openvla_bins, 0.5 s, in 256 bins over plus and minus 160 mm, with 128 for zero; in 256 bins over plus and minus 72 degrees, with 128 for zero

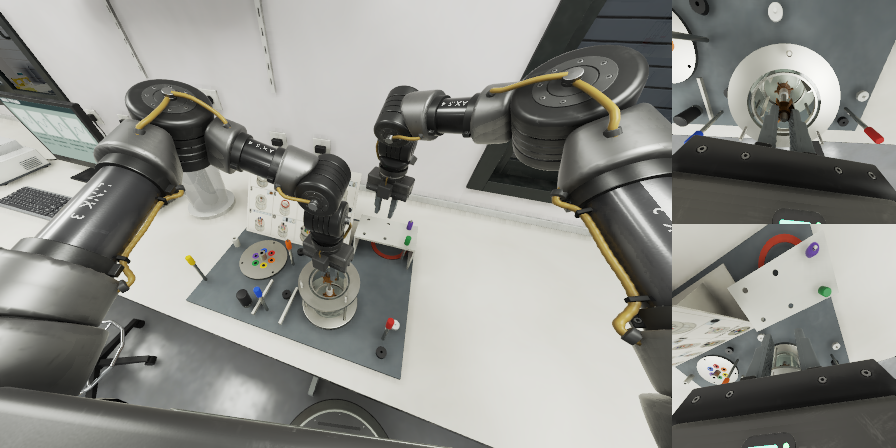R 139 -37 649, 0 70 72, 85 38 -37, 30. L -18 129 585, 0 70 72, 88 34 -33, 16. Base. Camera 682, 0 -70 -72

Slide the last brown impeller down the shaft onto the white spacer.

128 128 128 128 128 128 69 128 154 155 128 128 128 70 128 128 128
